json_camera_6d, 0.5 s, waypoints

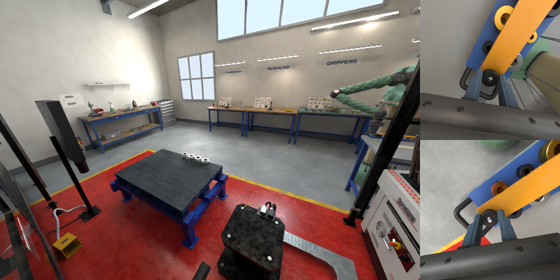R 1925 -98 1649, 6 92 38, 59 28 -76, 28. L 2249 -38 1460, 5 92 38, 26 -38 89, 28. Base. Camera 1537, -5 -92 -39
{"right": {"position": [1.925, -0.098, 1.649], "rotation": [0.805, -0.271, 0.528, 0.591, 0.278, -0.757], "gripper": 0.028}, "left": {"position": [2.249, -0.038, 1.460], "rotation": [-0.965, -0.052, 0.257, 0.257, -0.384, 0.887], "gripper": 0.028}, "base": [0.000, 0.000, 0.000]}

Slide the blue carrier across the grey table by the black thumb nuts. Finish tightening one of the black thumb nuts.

{"right": {"position": [1.925, -0.099, 1.650], "rotation": [0.988, -0.111, 0.112, 0.146, 0.376, -0.915], "gripper": 0.016}, "left": {"position": [2.249, -0.039, 1.460], "rotation": [-0.255, -0.359, 0.898, 0.965, -0.147, 0.215], "gripper": 0.016}, "base": [0.000, 0.000, 0.000]}
